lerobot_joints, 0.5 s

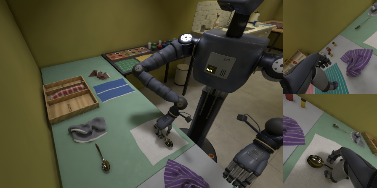R joints 64 29 -110 117 23 -91 131, 417 -85 29, 1 11 -99, 89 -45 -4, 27, tips 15 26 124, 24 67 125, 6 68 125, -10 40 67, -21 39 59. L joints 33 70 -47 130 36 -58 46, 482 251 188, 17 0 -99, -95 27 -16, 60, tips 15 -10 124, 21 -84 126, 4 -84 125, -12 -84 121, -27 -87 109. Torso joints 758. Base. Camera 890 148 732, -59 -53 -61, -68 74 2
{"right_j1.pos": 64.3, "right_j2.pos": 28.8, "right_j3.pos": -110.0, "right_j4.pos": 116.8, "right_j5.pos": 22.6, "right_j6.pos": -90.6, "right_j7.pos": 130.7, "right_grip.pos": 28, "right_thumb_x.pos": 14.7, "right_thumb_y.pos": 25.9, "right_thumb_z.pos": 124.5, "right_index_x.pos": 23.8, "right_index_y.pos": 67.5, "right_index_z.pos": 125.3, "right_middle_x.pos": 6.5, "right_middle_y.pos": 67.6, "right_middle_z.pos": 125.5, "right_ring_x.pos": -10.1, "right_ring_y.pos": 39.6, "right_ring_z.pos": 66.8, "right_little_x.pos": -21.5, "right_little_y.pos": 39.5, "right_little_z.pos": 59.3, "left_j1.pos": 33.2, "left_j2.pos": 69.8, "left_j3.pos": -46.8, "left_j4.pos": 130.1, "left_j5.pos": 36.3, "left_j6.pos": -57.9, "left_j7.pos": 45.6, "left_grip.pos": 62, "left_thumb_x.pos": 15.1, "left_thumb_y.pos": -9.6, "left_thumb_z.pos": 124.5, "left_index_x.pos": 21.0, "left_index_y.pos": -84.2, "left_index_z.pos": 125.7, "left_middle_x.pos": 4.2, "left_middle_y.pos": -84.5, "left_middle_z.pos": 125.4, "left_ring_x.pos": -12.4, "left_ring_y.pos": -84.4, "left_ring_z.pos": 121.3, "left_little_x.pos": -27.5, "left_little_y.pos": -86.9, "left_little_z.pos": 109.1, "t1.pos": 758.4, "forward.pos": 0.0, "left.pos": 0.0, "turn_left.pos": 0.0}

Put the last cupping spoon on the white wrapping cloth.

{"right_j1.pos": 65.8, "right_j2.pos": 29.1, "right_j3.pos": -110.7, "right_j4.pos": 119.5, "right_j5.pos": 20.5, "right_j6.pos": -92.8, "right_j7.pos": 129.4, "right_grip.pos": 28, "right_thumb_x.pos": 14.9, "right_thumb_y.pos": 25.2, "right_thumb_z.pos": 124.4, "right_index_x.pos": 23.8, "right_index_y.pos": 67.9, "right_index_z.pos": 125.2, "right_middle_x.pos": 6.5, "right_middle_y.pos": 67.7, "right_middle_z.pos": 125.4, "right_ring_x.pos": -10.2, "right_ring_y.pos": 39.7, "right_ring_z.pos": 66.6, "right_little_x.pos": -21.3, "right_little_y.pos": 38.9, "right_little_z.pos": 59.6, "left_j1.pos": 33.2, "left_j2.pos": 69.8, "left_j3.pos": -46.8, "left_j4.pos": 130.1, "left_j5.pos": 36.3, "left_j6.pos": -57.9, "left_j7.pos": 45.6, "left_grip.pos": 62, "left_thumb_x.pos": 15.2, "left_thumb_y.pos": -9.5, "left_thumb_z.pos": 124.5, "left_index_x.pos": 21.0, "left_index_y.pos": -84.4, "left_index_z.pos": 125.7, "left_middle_x.pos": 4.3, "left_middle_y.pos": -84.8, "left_middle_z.pos": 125.3, "left_ring_x.pos": -12.4, "left_ring_y.pos": -84.4, "left_ring_z.pos": 121.2, "left_little_x.pos": -27.8, "left_little_y.pos": -87.3, "left_little_z.pos": 109.0, "t1.pos": 758.4, "forward.pos": 0.0, "left.pos": 0.0, "turn_left.pos": 0.0}
